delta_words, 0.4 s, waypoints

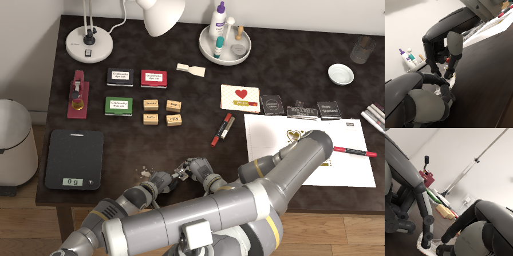R 178 1578 913, -33 82 47, -48 -57 66, 0, tips 13 32 105, 14 48 105, 5 37 63, -8 34 55, -18 33 50. L 129 1615 862, 34 91 24, -46 38 -80, 0, tips 27 -65 80, 24 -92 102, 5 -33 54, -8 -32 50, -18 -32 46. Camera 2360, 10 82 56, 99 -12 0

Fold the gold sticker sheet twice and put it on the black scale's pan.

R right 6 down 6 away 3 tipaway 0 open 1t500498500i500500500m500500500r500500499l500500500 L down 2 tipaway 0t500500500i499505502m499500500r500500500l500501501
